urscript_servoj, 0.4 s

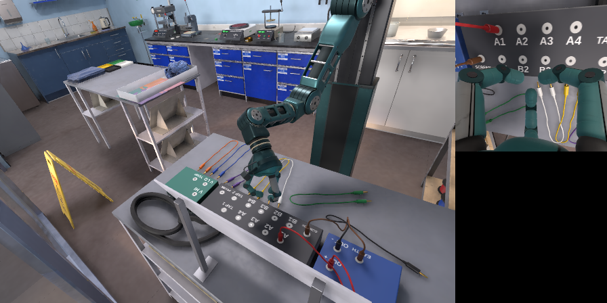R joints 15 33 72 51 -82 109, 621 -20 944, 20 18 -96, -51 -82 -26, 24, tips 0 -20 137, 18 10 136, -18 10 136. Torso joints 751. Base. Camera 1043 224 1503, -59 -54 -60, -59 79 -12
servoj([0.2556, 0.5689, 1.2541, 0.8848, -1.4297, 1.9048])
rq_move(213)
set_thumb([0.000, -0.020, 0.137])
set_index([0.018, 0.010, 0.136])
set_middle([-0.018, 0.010, 0.136])
set_torso([0.751])
set_base([0.000, 0.000, 0.0000])

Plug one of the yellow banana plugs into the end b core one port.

servoj([0.3087, 0.4976, 1.3341, 0.8811, -1.5923, 1.6193])
rq_move(214)
set_thumb([0.000, -0.020, 0.136])
set_base([0.000, 0.000, 0.0001])
